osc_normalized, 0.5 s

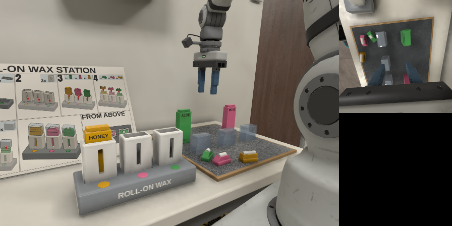R 477 -217 199, 0 0 -100, 99 -12 0, 50. Camera 27 303 261, 76 -61 -21, -62 -78 3

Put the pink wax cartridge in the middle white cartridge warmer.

[0.076, -0.625, -0.003, 0.000, 0.000, 0.000, 0.08]
